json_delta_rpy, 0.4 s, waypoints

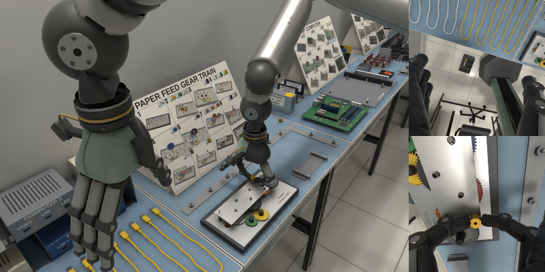R 453 -68 855, 0 0 -100, 96 -27 0, 12, tips 0 -17 129, 23 96 135, 0 12 130, -23 95 135. L 474 341 1120, 0 0 -100, 0 -100 0, 126, tips 0 76 145, 23 -74 147, 0 -74 147, -23 -74 147. Base. Camera 233 533 1426, 44 -71 -55, -87 -49 -5

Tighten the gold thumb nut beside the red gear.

{"right": {"position": {"x": -0.7, "y": -1.4, "z": 0.4}, "rotation": {"roll": -0.1, "pitch": 0.1, "yaw": -29.0}, "grip": 0.00, "thumb": {"thumb_x": 0.0, "thumb_y": 2.5, "thumb_z": -1.0}, "index": {"index_x": 0.0, "index_y": -7.2, "index_z": 4.9}, "middle": {"middle_x": 0.0, "middle_y": -4.0, "middle_z": -2.0}, "ring": {"ring_x": 0.0, "ring_y": -6.0, "ring_z": 4.6}}, "left": {"position": {"x": 0.1, "y": -0.2, "z": 0.0}}}
